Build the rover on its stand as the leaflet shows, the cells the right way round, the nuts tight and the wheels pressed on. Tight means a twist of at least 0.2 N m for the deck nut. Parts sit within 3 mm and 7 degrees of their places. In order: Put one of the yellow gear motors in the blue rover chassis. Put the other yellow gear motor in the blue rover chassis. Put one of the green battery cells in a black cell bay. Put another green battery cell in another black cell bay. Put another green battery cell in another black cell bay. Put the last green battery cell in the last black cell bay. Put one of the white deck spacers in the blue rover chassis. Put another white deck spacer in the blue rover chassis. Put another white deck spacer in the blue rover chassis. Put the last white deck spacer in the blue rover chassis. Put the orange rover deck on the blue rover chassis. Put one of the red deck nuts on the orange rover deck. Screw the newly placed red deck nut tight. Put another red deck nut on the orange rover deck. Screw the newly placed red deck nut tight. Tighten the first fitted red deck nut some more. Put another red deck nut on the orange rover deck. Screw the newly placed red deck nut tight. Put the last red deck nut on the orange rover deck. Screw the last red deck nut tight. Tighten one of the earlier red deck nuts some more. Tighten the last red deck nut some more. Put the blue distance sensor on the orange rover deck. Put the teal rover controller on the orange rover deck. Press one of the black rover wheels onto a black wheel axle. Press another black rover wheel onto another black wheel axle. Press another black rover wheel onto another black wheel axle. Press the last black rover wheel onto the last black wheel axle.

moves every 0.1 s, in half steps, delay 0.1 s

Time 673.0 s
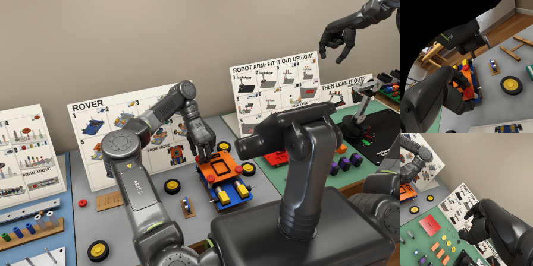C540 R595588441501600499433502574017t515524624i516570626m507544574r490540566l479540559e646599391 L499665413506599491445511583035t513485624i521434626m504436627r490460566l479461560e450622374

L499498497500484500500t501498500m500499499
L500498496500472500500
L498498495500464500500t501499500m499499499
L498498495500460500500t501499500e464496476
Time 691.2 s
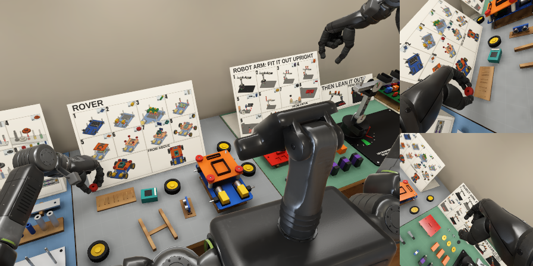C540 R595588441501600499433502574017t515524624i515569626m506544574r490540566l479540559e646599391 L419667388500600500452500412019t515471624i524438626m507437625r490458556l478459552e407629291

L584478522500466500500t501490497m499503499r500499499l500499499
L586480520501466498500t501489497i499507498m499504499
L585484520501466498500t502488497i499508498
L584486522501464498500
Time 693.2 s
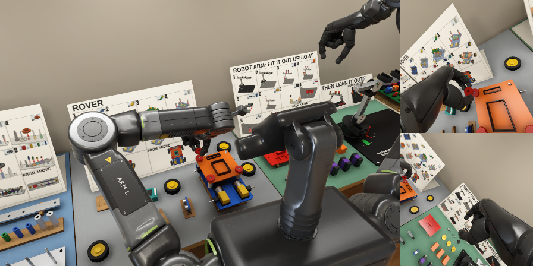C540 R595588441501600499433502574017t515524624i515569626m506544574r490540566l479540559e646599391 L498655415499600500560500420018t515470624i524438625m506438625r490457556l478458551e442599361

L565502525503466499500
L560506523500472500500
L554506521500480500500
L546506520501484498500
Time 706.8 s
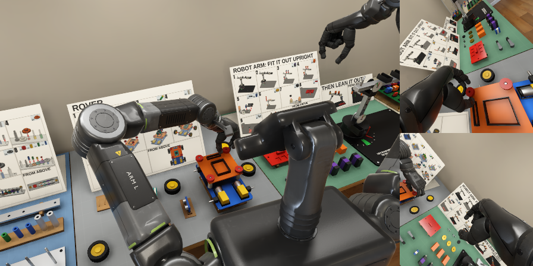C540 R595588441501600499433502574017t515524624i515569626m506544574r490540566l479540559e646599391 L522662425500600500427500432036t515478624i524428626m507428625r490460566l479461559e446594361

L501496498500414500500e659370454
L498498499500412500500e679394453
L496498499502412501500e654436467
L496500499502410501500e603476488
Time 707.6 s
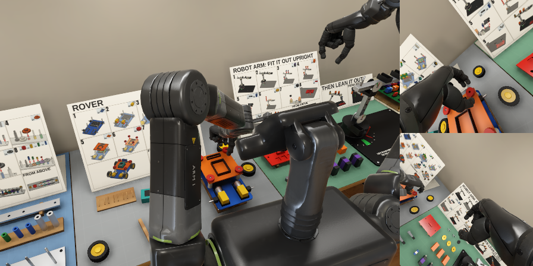C540 R595588441501600499433502574017t515524624i515569626m506544574r490540566l479540559e646599391 L521662425500600500539500408036t515478624i524428626m507428625r490460566l479461559e488567352

L501504496500410500500e508560563
L500502494500418500500e505562560
L498502495500430500500e501560554
L499500497500444500500e500554545
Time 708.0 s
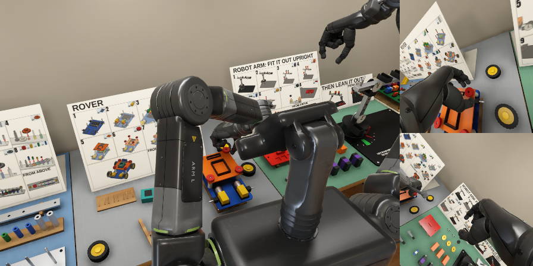C540 R595588441501600499433502574017t515524624i515569626m506544574r490540566l479540559e646599391 L521663425499600500584501446036t515478624i524428626m507428625r490460566l479461559e489577363

L499500497498460499500e500542532
L500500496498474499500
L499500497500486500500e502516511
hold
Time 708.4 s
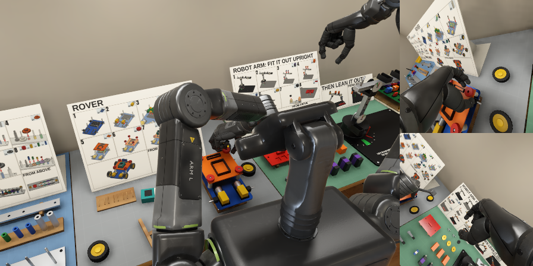C540 R595588441501600499433502574017t515524624i515569626m506544574r490540566l479540559e646599391 L521663424500600500595500469036t515478624i524428626m507428625r490460566l479461559e489585369

hold
hold
L499498497
Lt500495500i499506500m500505500
hold
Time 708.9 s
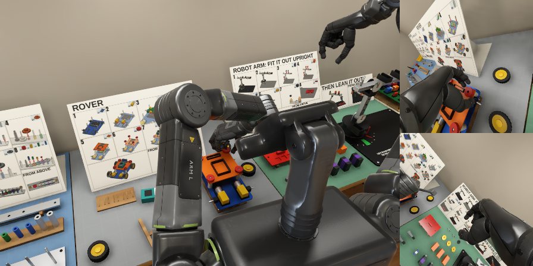C540 R595588441501600499433502574017t515524624i515569626m506544574r490540566l479540559e646599391 L521664424499600500595501470036t515478624i524428626m507428625r490460566l479461559e489586370

Lt500495500i500506500m500505500
Lt500496500i500506500m500505500
Lt500496500i500506500m500505500
Lt500501500i500507500m500505500
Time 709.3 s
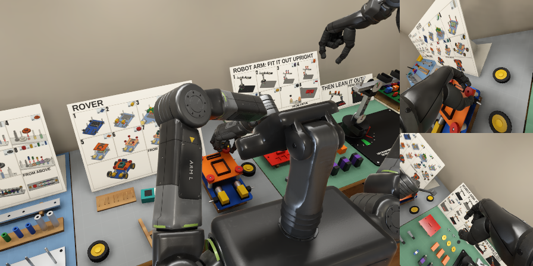C540 R595588441501600499433502574017t515524624i515569626m506544574r490540566l479540559e646599391 L521663424499600500595501470023t515473625i524436626m507435625r490460566l479461559e489586370

Lt500501500m500505500
Li500501499m500503500
Lt500493499i499503499m499501499
Lt501488497i499505498m499502498r500499498l500500498
Lt501487497i499506498m499503498r500500497l501500497
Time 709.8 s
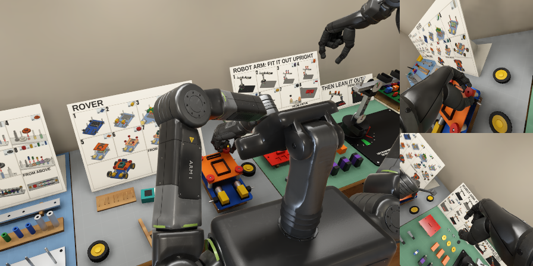C540 R595588441501600499433502574017t515524624i515569626m506544574r490540566l479540559e646599391 L520663424499600500595501470021t515475625i524439626m507438626r490460566l479461559e489586370

Lt501491498
Lr500500497l501499497
Lr500500497
L497498497500504500500l500500498
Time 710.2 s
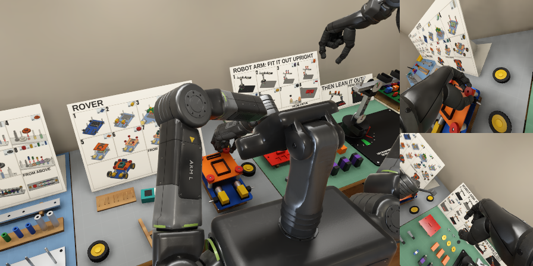C540 R595588441501600499433502574017t515524624i515569626m506544574r490540566l479540559e646599391 L521664424499600500595501470019t515472624i524439626m506438625r490460562l479460556e489586370

L497498497500512500500r500500497l500500498e489504502
L497498497500524500500e470510506
L499498497500536500500e451520509
L499498497500550500500r499499498l500499498e434528511
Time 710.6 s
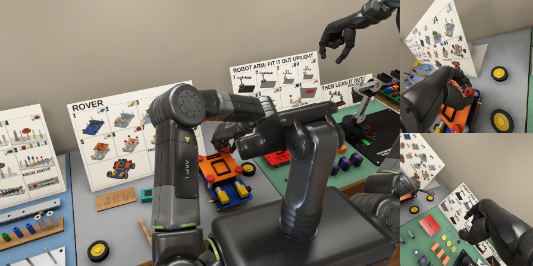C540 R595588441501600499433502574017t515524624i515569626m506544574r490540566l479540559e646599391 L521664424499600500591501460018t516472624i524439625m506439625r491460559l479460553e486586370

L499498497500566500500e422528507
L499496497501576498500
L499496497501580498500t499489497i499506498m501503499r500499499l500499499
L499496497500582500500t499488497i499507498
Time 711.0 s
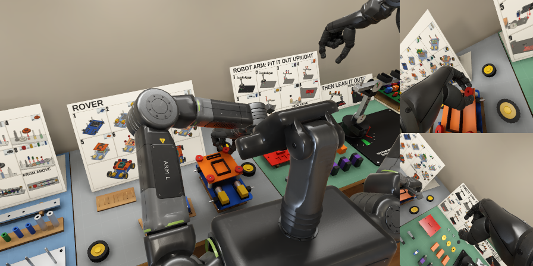C540 R595588441501600499433502574017t515524624i515569626m506544574r490540566l479540559e646598391 L521663425500600500565500424018t516472624i524439625m506439625r490459557l479459552e472591371

L499496497500582500500m500504499r500499499e429510479
L499498497501582498500t498488497r500499499
L501496498501582498500m500504498
L499496497501580498500t499489497r500499499e435528479
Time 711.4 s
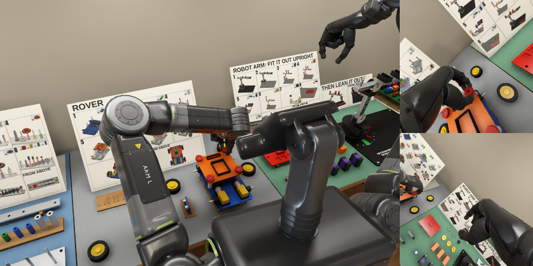C540 R595588441501600499433502574017t515524624i515569626m506544574r490540566l479540559e646599391 L521664425500600500516500401017t516471624i524439626m506438625r490458556l478458551e457593367

L499498497501582498500
L499498497501580498500
L499496497501582498500
L499498497498582499500
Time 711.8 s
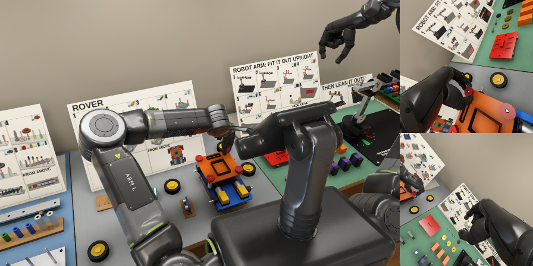C540 R595588441501600499433502574017t515524624i515569626m506544574r490540566l479540559e646599391 L521664425500600500468500405018t515471624i524439626m507438625r490457556l478458551e445599363

L498498499498582499500e474556505
L500498500499582497500
L500498500501582498500
L500498500501582498500
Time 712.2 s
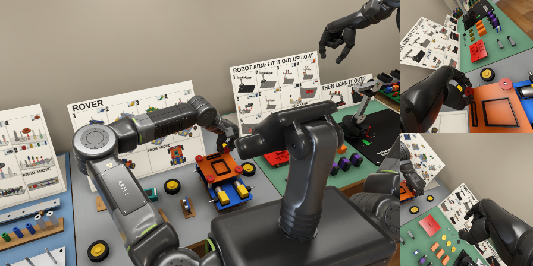C540 R595588441501600499433501574017t515524624i515569626m506544574r490540566l479540559e646598391 L522664425500600500419500441018t515471624i524439626m507438625r490457556l478458551e439610364

L501498498501582498500
L499498497501582498500e536544535
L499498497500582500500
L499496497500582500500
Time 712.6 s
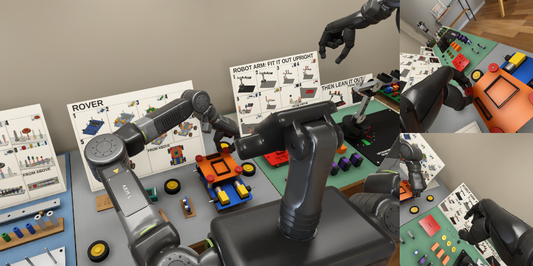C540 R595588441501600499433502574017t515524624i515569626m506544574r490540566l479540559e646599391 L522664424501600500400501491017t515471624i524439626m507438625r490457556l478458551e442622369

L501498498500582500500
L500498496500582500500e577506538
L500496496499582502500
L500496496499582502500e590484533
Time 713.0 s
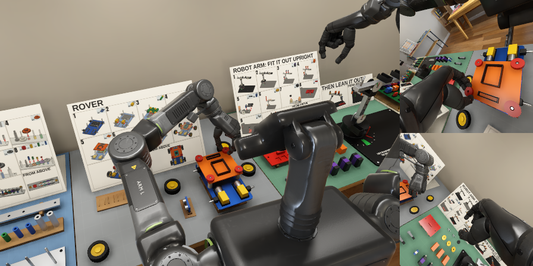C540 R595588441501600499433502574017t515524624i515569626m506544574r490540566l479540559e646599391 L522664424501600500411501545017t515471624i524439626m507438625r490457556l478458551e454626376

L500498496499582502500t500490498i498507498
L500496496500582500500t500489497e594476523
L500498496502582501500e594474517
L499498497501576503500e591458507
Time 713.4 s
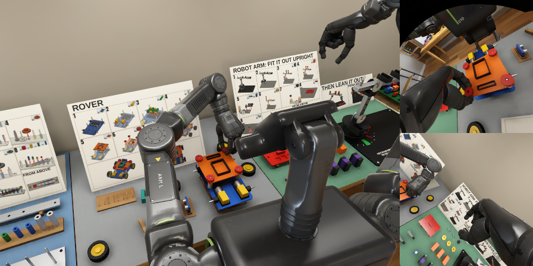C540 R595588441501600499433502574017t515524624i515569626m506544574r490540566l479540559e646599391 L522664424501600499447502585018t515471624i524439626m507438625r490457556l478458551e471623382

L499498497501564503500e586444499
L499498497501548503500e575442495
L499496497502532501500e558456494
L496498499500520500500t500490497m500503499e541478494
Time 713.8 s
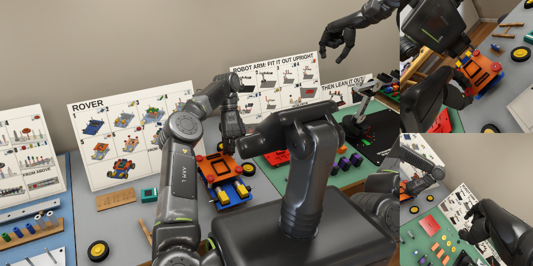C540 R595588441501600499433501574017t515524624i515569626m506544574r490540566l479540559e646598391 L522664423500600499485501599018t515471624i524439626m507438625r490457556l478458551e486614382

Lt500492498i499506498m500502499
hold
Lm500503499
Lt500491498i499507498m500504499
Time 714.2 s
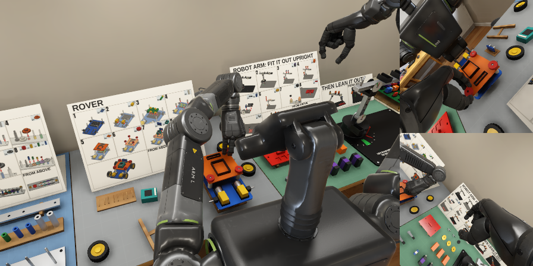C540 R595588441501600499433502574017t515524624i515569626m506544574r490540566l479540559e646599391 L521664423500600499491501600018t515471624i524439626m507437625r490457556l478458551e490610381

Lt500493498i499505498m500503499
L499498497t500497500i500502500m500501500
Lt500501500i500499500m500499500
Lt500501500i500499500m500498500
L499498497t500502500i500498500m500498500
Lt500503500i500498500m500498500
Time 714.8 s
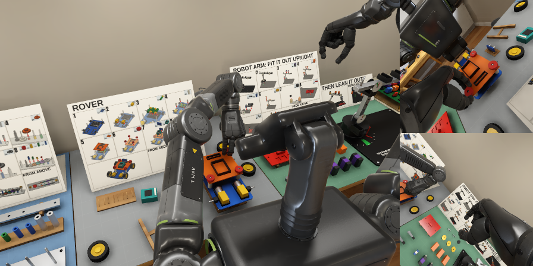C540 R595588441501600499433502574017t515524624i515569626m506544574r490540566l479540559e646599391 L521664424500600499491501600021t514473624i524437626m507436625r490457556l478458551e490610381

Lt500506500i500493500m500494500r500501501l500501501
Li499491500m500493500r500501502l500500503
Lr500502506l501502505
Lt501501500i500497499r500501504l500501503
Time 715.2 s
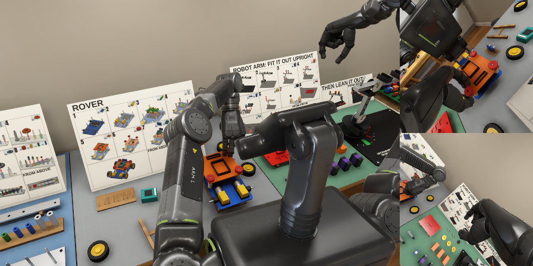C540 R595588441501600499433502574017t515524624i515569626m506544574r490540566l479540559e646599391 L521664424500600499491501600034t514478624i524429626m507429625r490458557l478459553e491610381

Ll501502505
Lr500502503l500501504
Lr500502503l501501503
L500496496r500501503l500500502
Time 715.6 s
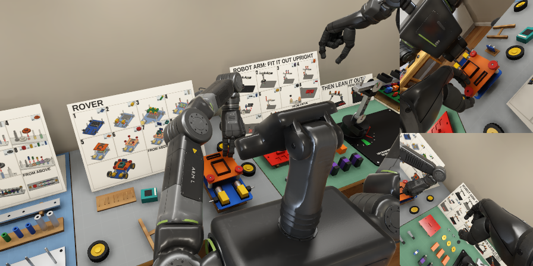C540 R595588441501600499433502574017t515524624i515569626m506544574r490540566l479540559e646599391 L521664424500600499491501600035t515478624i524428625m507428625r490460562l479461558e491610381

Lr500500502
L500498496500492500500
L500498496500482500500r500499501e482510502
L498498495500468500500r500499501e463514503
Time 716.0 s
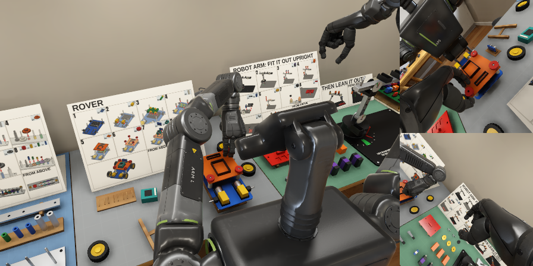C540 R595588441501600499433502574017t515524624i515569626m506544574r490540566l479540559e646599391 L522663423500600499488501599035t515478624i524428625m507428625r490461565l478461560e490610381

L497498497500454500500e446516501
L496496499502436501500e427520500
L498492499500422500500e410528493
L499488497500408500500e395522483
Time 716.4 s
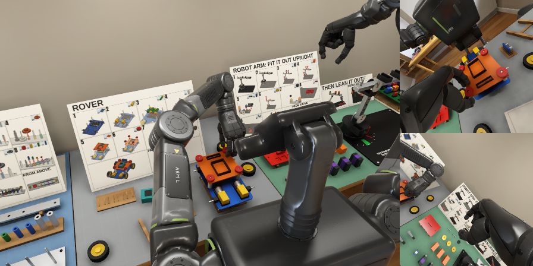C540 R595588441501600499433502574017t515524624i515569626m506544574r490540566l479540559e646599391 L522663424500600499455500589035t515478624i524428625m507428625r490460566l479461560e480613382

L500492496500400500500e388518474
L499494497502396501500
L499496497501394498500
L499494497501394498500e413464447
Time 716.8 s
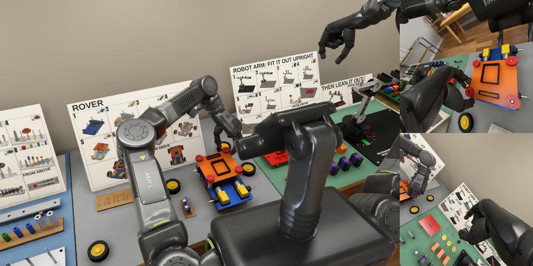C540 R595588441501600499433502574017t515524624i515569626m506544574r490540566l479540559e646599391 L522662424499600500409499542035t515478624i524428625m507428625r490460566l479461560e459616377

L500496496501394498500
Re499500502 L499496497502392501500e455424444
L499500497502394501500
L499498497503400499500e518382449
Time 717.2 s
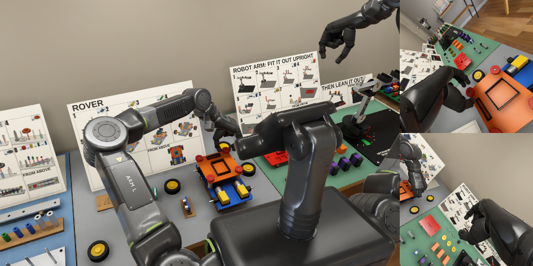C540 R595588441501600499433502574017t515524624i515569626m506544574r490540566l479540559e646599391 L522662425499600500404499471035t515478624i524428625m507428625r490460566l479461560e445607367

L501500496501404498500
L501498496500406500500e616346450
L499498497500408500500
L496496499502408501500
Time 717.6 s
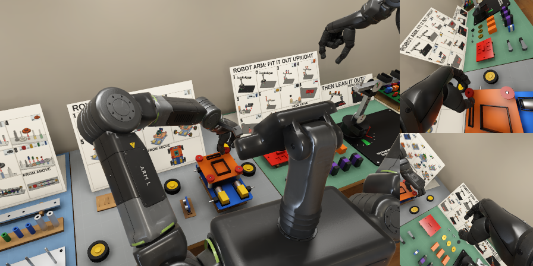C540 R595588441501600499433502574017t515524624i515569626m506544574r490540566l479540559e646599391 L522662425500600499441500419035t515478624i524428625m507428625r490460566l479461560e454582357

L494496500502408501500e701418447
L494498500500408500500e667458462
L494500500500404500500e608492486
L496502500500396500500e562512511
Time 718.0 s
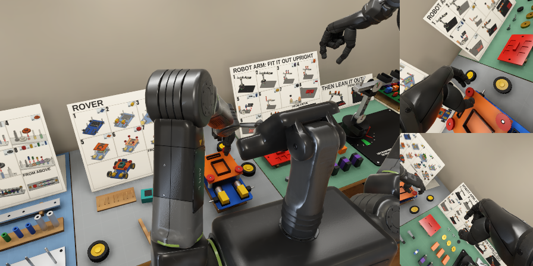C540 R595588441501600499433501574017t515524624i515569626m506544574r490540566l479540559e646599391 L521662425500600500498500400035t515478624i524428625m507428625r490460566l479461560e490563347

L498504499501392503500e524530537
L501504496499394502500e501544558
L501502496500402500500e491552567
L502502494500412500500e487558568
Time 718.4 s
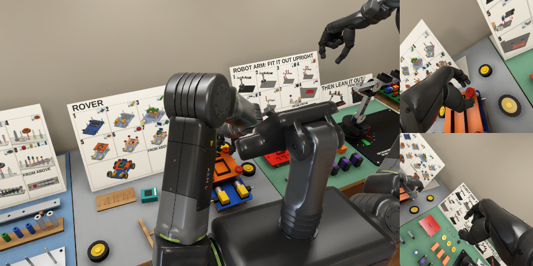C540 R595588441501600499433502574017t515524624i515569626m506544574r490540566l479540559e646599391 L521663425500600500564500423035t515478624i524428625m507428625r490460566l479461560e497568352

L500502494500424500500e489558562
L500502496499438502500e491554552
L497498497500458500500e490542537
L500500496498472499500e489534528
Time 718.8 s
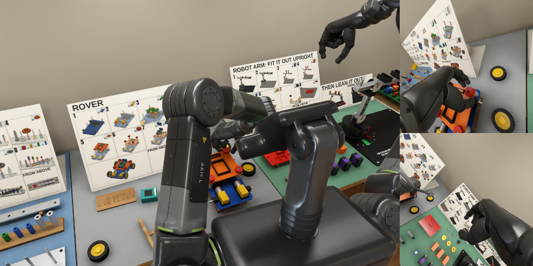C540 R595588441501600499433502574017t515524624i515569626m506544574r490540566l479540559e646599391 L521663424499600500592501461035t515478624i524428625m507428625r490460566l479461560e495578363

L497498497
L499498497500496500500
hold
hold
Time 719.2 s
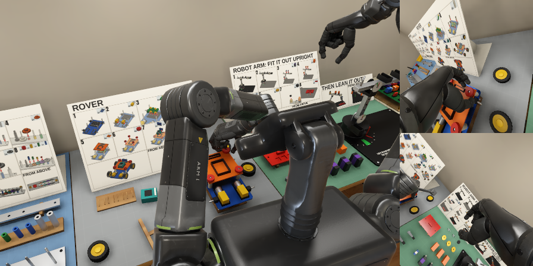C540 R595588441501600499433502574017t515524624i515569626m506544574r490540566l479540559e646599391 L520663424500600500595500469035t515478624i524428625m507428625r490460566l479461560e493582367

L499498497500500500500
Lt500495500i500504500m500505500
hold
Lm500505500
Lt500496500i500504500m500505500
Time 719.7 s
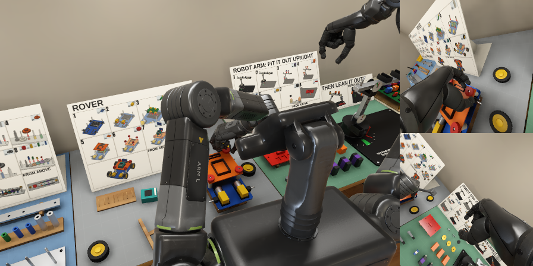C540 R595588441501600499433502574017t515524624i515569626m506544574r490540566l479540559e646599391 L521663424499600500595500469029t515475624i524431625m507431625r490460566l479461560e493582367

Lt500496500m500505500
Lt500496500i500504500m500505500
Lt500501500i500504500m500505500
Lm500501500
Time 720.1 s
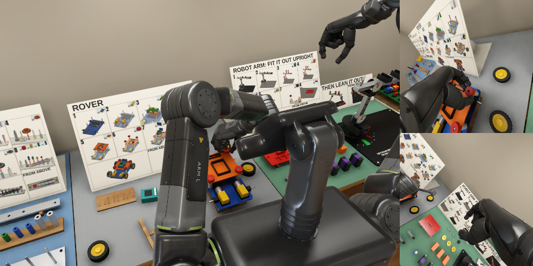C540 R595588441501600499433502574017t515524624i515569626m506544574r490540566l479540559e646599391 L521663424499600500595500469021t515472625i524435625m507437626r490460566l479461560e493582367

Lt500498499i499500500m500502499
Lt500492498i499500499m499503498l500500499
Lt501488498i499503499m499505498r500500497l501500497
Lt501488497i499505498m499506497
Lr500500497
Li499506499m500506498r500500497l501500498
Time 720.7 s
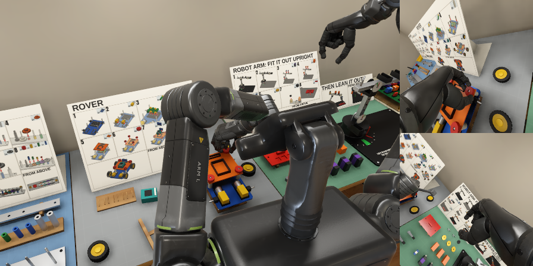C540 R595588441501600499433502574017t515524624i515569626m506544574r490540566l479540559e646599391 L521663424499600500595500469018t515470624i523436625m506438625r490460563l479461557e493582367

L498496499500504500500l500500498
L499498497500510500500r500500497l500500498e485504505
L499498497500522500500r500500497l500500498e467508509
L499498497500536500500e448516512
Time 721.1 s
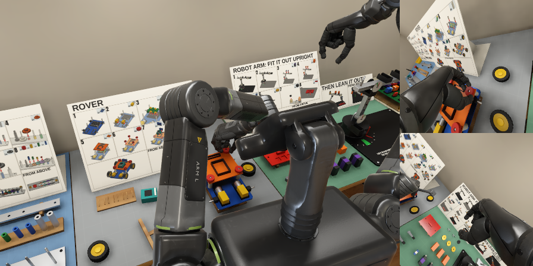C540 R595588441501600499433502574017t515524624i515569626m506544574r490540566l479540559e646599391 L521663424499600500594501465018t515470624i523436625m506439625r490460560l479461555e492582367

L501500498500552500500t500490497r500499497l500499498e428522513
L501500498501568498500e410532512
L501498498501576498500e405532506
L501500498501580498500t499490498r499499499l500499499
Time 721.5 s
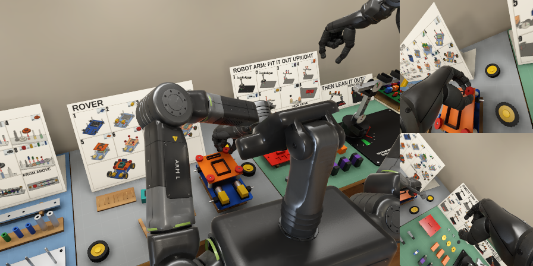C540 R595588441501600499433502574017t515524624i515569626m506544574r490540566l479540559e646598391 L521663424499600500575500433018t515470624i523436625m506439625r491459557l479460552e479585369

L500498500500582500500
L501500498500580500500
L501500498501582498500r500498499l500499499e426516480
L499500497501580498500
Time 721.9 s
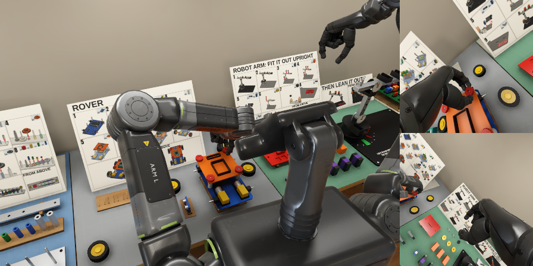C540 R595588441501600499433501574017t515524624i515569626m506544574r490540566l479540559e646599391 L521663425499600500529500404018t514471624i523437625m506439625r490459557l478459552e463589367

L499500497501580498500
L499500497500580500500
L499498497498582499500
L499498497498580499500e452542490
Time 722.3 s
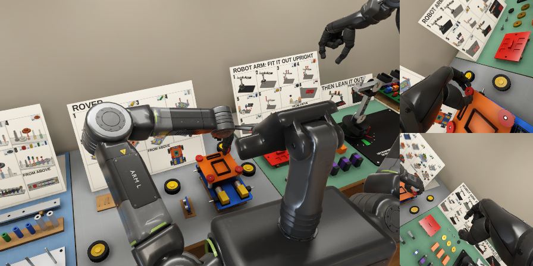C540 R595588441501600499433502574017t515524624i515569626m506544574r490540566l479540559e646599391 L521663425499600500475500403018t514470624i523437625m506439625r490457556l478458551e449595364

L501498498501582498500
L501498498501582498500t502489497
L500500496501582498500
L500500496500582500500
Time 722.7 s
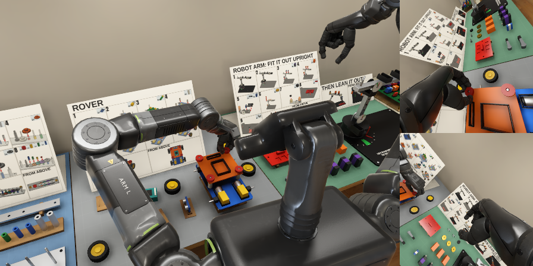C540 R595588441501600499433502574017t515524624i515569626m506544574r490540566l479540559e646599391 L522663425500600500428500430018t514471624i523437625m506439625r490457556l478458551e440605363

L500500496500582500500
L500500496500582500500e522558532
L500500496500582500500
L498498495500582500500
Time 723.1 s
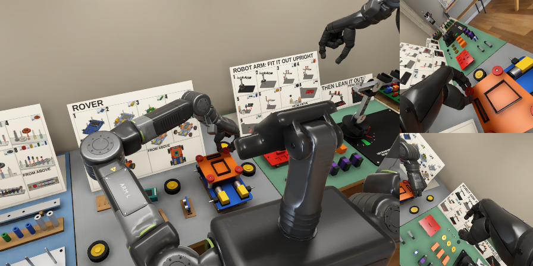C540 R595588441501600499433502574017t515524624i515569626m506544574r490540566l479540559e646599391 L522663425500600500402500478018t514470624i523437625m506439625r490457556l478458551e441618368

L498498495500582500500e556528539
L498498495500582500500
L500498496500582500500
L498498495500582500500e581498535
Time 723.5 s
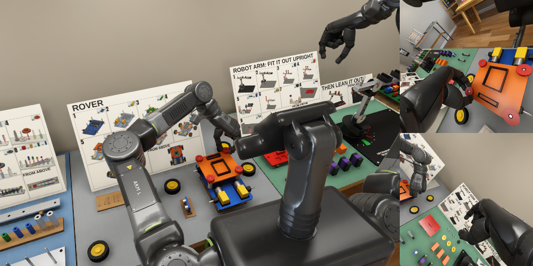C540 R595588441501600499433502574017t515524624i515569626m506544574r490540566l479540559e646599391 L522663424501600499405501532018t514471624i523437625m506439625r490457556l478458551e451624375

L498498495502582501500
L498498495502582501500
L498498495502578501500e591492525
L498498495499574502500
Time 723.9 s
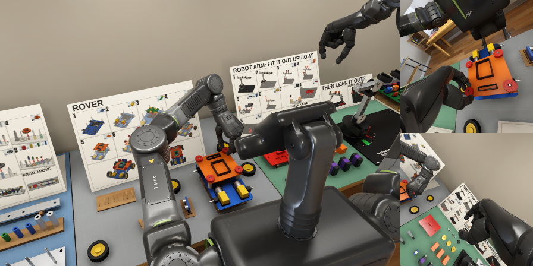C540 R595588441501600499433502574017t515524624i515569626m506544574r490540566l479540559e646599391 L522663423501600499437502577018t515471624i523437625m506439625r490457556l478458551e466624381

L498498495501570503500m500504499e583464508
L500500496501562503500e578444502
L497496497501550503500e571434493
L497498497502536501500e558452494
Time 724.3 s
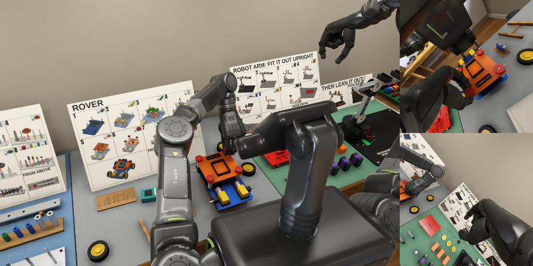C540 R595588441501600499433502574017t515524624i515569626m506544574r490540566l479540559e646599391 L522664423501600499476501597018t515472624i523438625m506440625r490457556l478458551e481618383

L497498497502524501500e543468493
hold
hold
Lt499487497i500503499m500502499
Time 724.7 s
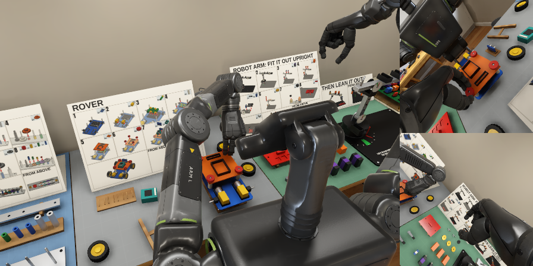C540 R595588441501600499433502574017t515524624i515569626m506544574r490540566l479540559e646599391 L522663423501600499491501600018t516472624i523438625m506440625r490457556l478458551e489611382

L497498497
Lt499489497
Lt500495499i500502500m500501500
L497500497t500501500i499500500
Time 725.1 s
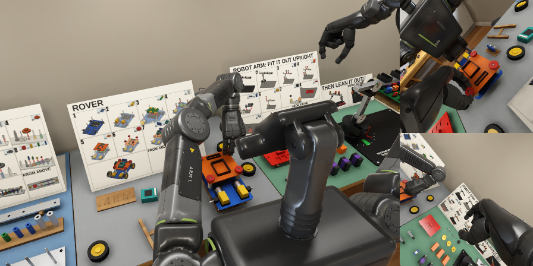C540 R595588441501600499433502574017t515524624i515569626m506544574r490540566l479540559e646599391 L522663423501600499491501600018t515472625i524437625m506439626r490457556l478458551e489611381

Lt500501500i499499500m500499500
Lt500502500i500498500m500498500
Lt500502500i500497500m500497500
Lt500504500i500496500m500496500
Lt500506500i500493500m500491500r500502504l501502502
